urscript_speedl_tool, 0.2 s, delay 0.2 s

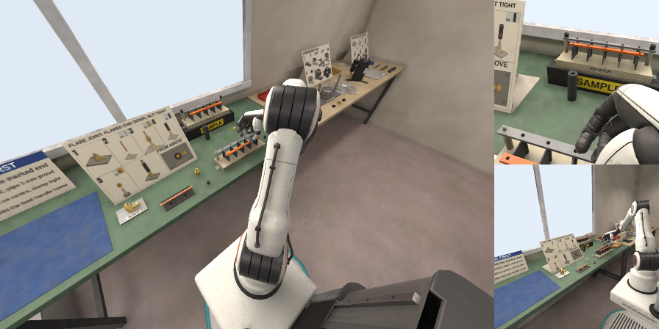R -17 552 673, -39 86 -33, -64 1 77, 11, tips 24 43 155, 25 90 157, 9 61 105, -14 58 93, -30 56 85. Base. Head -41 48. Camera 669, 0 74 67, 100 0 0

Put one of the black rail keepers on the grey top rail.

speedl(in_tool([0.000, 0.000, 0.000, 0.00, 0.00, 0.00]), a=5)
rq_move(234)
set_thumb([0.000, 0.000, 0.000])
set_index([0.000, 0.000, 0.000])
set_middle([0.000, 0.000, 0.000])
set_ring([0.000, 0.000, 0.000])
set_little([0.000, 0.000, 0.000])
set_base([0.000, 0.000, 0.00])
set_head([0.00, 0.00])
